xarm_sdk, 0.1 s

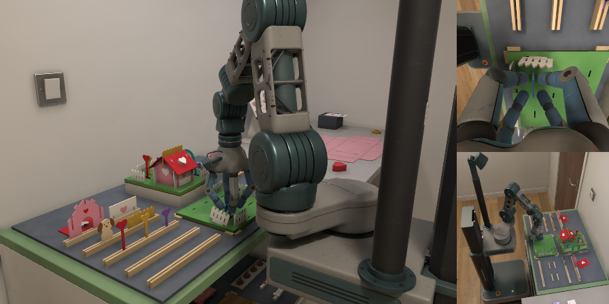R 366 -10 66, 0 0 -100, 70 -71 0, 28, tips 0 -24 158, 24 0 157, 0 23 158, -24 0 157. Base. Camera -152 761 470, 54 -80 -27, -83 -56 0
arm.set_servo_cartesian([365.9, -10.5, 66.4, 180.0, 0.0, 44.5])
arm.set_gripper_position(150)
arm.move_thumb(0.0, -23.8, 157.5)
arm.move_index(24.5, 0.0, 156.9)
arm.move_middle(0.0, 23.4, 157.7)
arm.move_ring(-23.8, 0.0, 157.1)
base.move(0.0, 0.0, 0.0)

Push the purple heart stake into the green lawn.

arm.set_servo_cartesian([374.2, -1.0, 94.4, 180.0, 0.1, 44.5])
arm.move_thumb(0.0, -24.2, 157.3)
arm.move_index(24.3, 0.0, 156.9)
arm.move_middle(0.0, 23.3, 157.7)
arm.move_ring(-23.7, 0.0, 157.1)
